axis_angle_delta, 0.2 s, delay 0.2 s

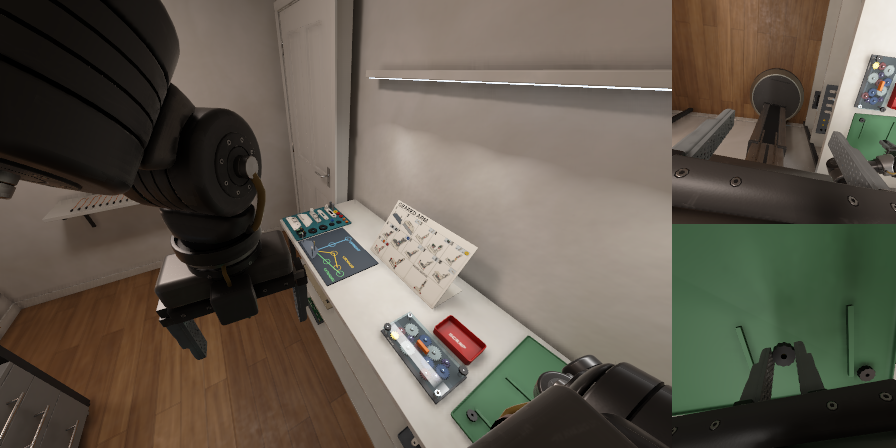R 106 -595 72, 0 -1 -100, -17 99 0, 25. L 316 -2 537, 0 0 -100, 0 -100 0, 110. Base. Head -23 34. Camera 131 -35 799, 76 -32 -57, -39 -92 0

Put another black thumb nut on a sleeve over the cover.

right position: 6.1 7.8 0.2; rotation: 0.02 0.00 1.00 16.6; gripper: 0.0
left position: 0.1 0.1 0.0; rotation: -0.87 -0.17 0.45 0.1
base: 0.0 0.0 0.0
